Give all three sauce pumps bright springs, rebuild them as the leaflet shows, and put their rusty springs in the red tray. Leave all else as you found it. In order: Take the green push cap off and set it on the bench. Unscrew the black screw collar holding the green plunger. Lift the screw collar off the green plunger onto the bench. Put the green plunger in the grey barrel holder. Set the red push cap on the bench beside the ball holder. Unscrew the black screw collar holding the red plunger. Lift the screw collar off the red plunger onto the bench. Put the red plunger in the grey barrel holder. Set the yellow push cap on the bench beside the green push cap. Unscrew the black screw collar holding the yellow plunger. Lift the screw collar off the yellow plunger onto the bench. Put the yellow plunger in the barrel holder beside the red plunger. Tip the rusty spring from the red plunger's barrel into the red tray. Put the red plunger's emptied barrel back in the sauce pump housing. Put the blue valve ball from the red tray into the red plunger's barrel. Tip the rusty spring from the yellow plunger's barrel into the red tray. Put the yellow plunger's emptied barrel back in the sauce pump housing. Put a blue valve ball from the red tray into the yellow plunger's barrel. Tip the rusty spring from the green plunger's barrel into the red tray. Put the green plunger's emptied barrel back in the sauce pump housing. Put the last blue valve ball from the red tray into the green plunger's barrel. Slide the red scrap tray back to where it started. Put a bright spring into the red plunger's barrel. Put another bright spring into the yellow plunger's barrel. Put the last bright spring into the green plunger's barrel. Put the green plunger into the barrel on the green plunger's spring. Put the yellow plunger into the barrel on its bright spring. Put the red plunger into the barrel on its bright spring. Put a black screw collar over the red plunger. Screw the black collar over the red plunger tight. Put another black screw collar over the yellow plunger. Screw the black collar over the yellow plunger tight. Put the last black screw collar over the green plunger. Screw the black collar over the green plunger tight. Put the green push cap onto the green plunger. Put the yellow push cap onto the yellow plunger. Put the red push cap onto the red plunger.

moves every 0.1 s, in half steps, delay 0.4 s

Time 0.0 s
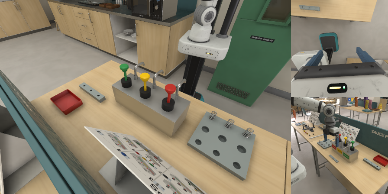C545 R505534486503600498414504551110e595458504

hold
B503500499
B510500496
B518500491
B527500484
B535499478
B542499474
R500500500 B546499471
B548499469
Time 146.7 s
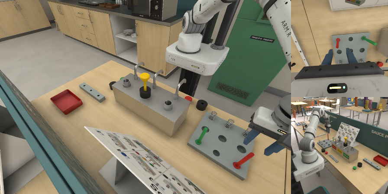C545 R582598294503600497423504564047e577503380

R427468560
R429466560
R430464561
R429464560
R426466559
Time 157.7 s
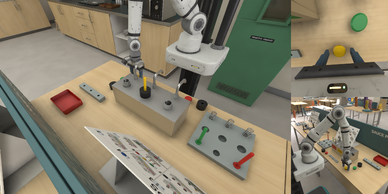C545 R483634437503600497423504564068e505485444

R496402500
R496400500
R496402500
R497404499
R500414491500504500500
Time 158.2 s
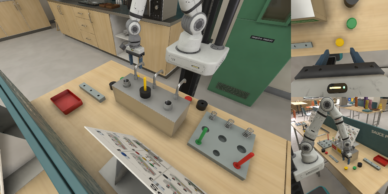C545 R483609437503600497423504564068e527469451

R505424482500508500500
R506438468502514499500
R509452455502520499500
R512470438499524498500
R515484426497530499500
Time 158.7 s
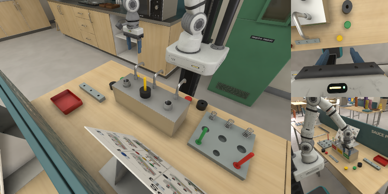C545 R483585436502600497425504566068e547461456

R519494417500534500500
R522500413500536500500
R519500412498536501500
R517502413497536499500
R517500412499538498500
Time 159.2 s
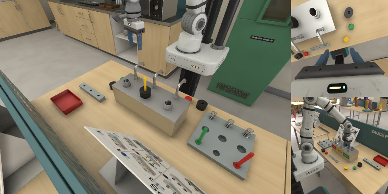C545 R486577421502600497441504581068e552460455

R519498412499538498500
R521498412498536501500
R521498412498536501500
R521498412498538501500
R519500412499538498500
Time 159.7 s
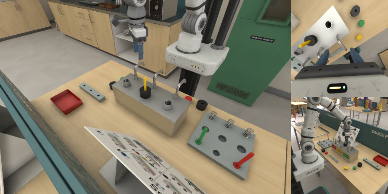C545 R492577395501600497476503597068e549462444

R518506420499536498500
R515514430498536501500
R511530450498534501500
R507544470497530499500
R502558486499530498500
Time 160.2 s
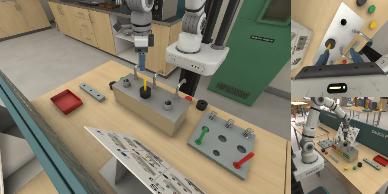C545 R497577374500600497507503600068e547465434

R498566496500530500500
R500562500498524501500
R503554501498518501500
R503544501500512500500
R500538500
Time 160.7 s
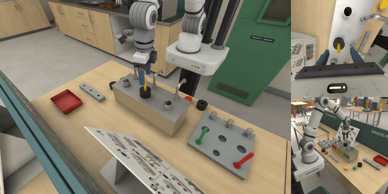C545 R499590364499600497540503592068e541472422

R497532499
R498526501
R500514500
R500504500
hold
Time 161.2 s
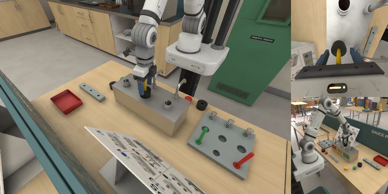C545 R500602364498600497548503588068e537476416

R500500500500500500460
R500500500500500500460
R500500500500500500460
R501498502500500500460
R501500502500500500460
R502500504500500500490
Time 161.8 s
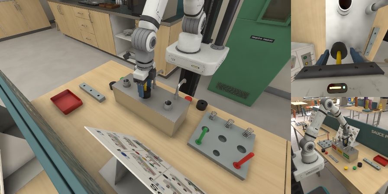C545 R499604364498600497548504588067e536477415

R502498504500500500490
R502498504500500500490
hold
hold
hold
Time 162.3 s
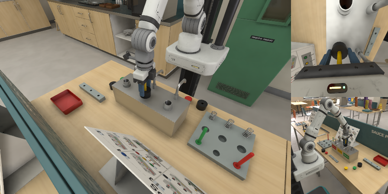C545 R499604364498600497548504588052e536477415

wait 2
R502496504500498500500
R502496504500480500500
R501496502500458500500
R501496502500432500500
R501498502500412500500
R501498502500402500500
R501498502500402500500
R501498502500404500500
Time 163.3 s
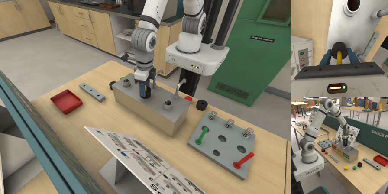C545 R499604363499600496529504596052e536477415

R501498502500404500500
R502498504500402500500
R499498503500402500500
R499498503500404500500
R499498503500404500500
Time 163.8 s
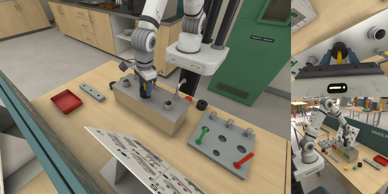C545 R499604363502600497437504578052e536477415

R499498503500404500500
R499500503500404500500
R499500503500404500500
R499500503500404500500
R499500503500404500500
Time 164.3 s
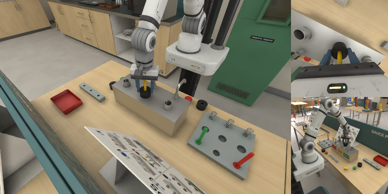C545 R499604362504600500400504498052e536477415

R499500503500404500500
R499500503500402500500
R499500503500402500500
R499500503500404500500
R499500503500404500500
